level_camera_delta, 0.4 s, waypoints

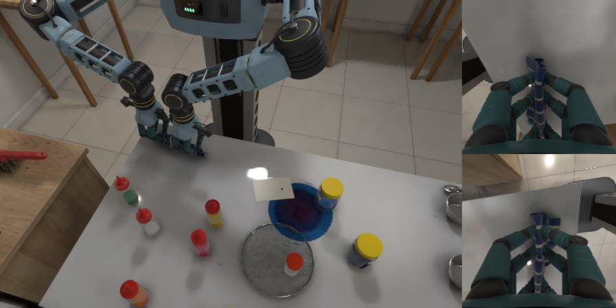R -261 695 597, 0 100 0, 40 0 91, 0, tips 19 -8 130, 19 8 129, -19 8 129, -19 -8 129. L -149 694 543, -1 100 1, -49 0 -87, 0, tips 19 7 130, 19 -8 130, -19 -8 130, -19 9 130. Base. Camera 735, -3 80 59, 100 4 0

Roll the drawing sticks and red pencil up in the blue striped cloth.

R500500500500500500499t500505498i500494497m500494497r500506497 L500500500t500497499i500508497m500507497r500492497 B500500500
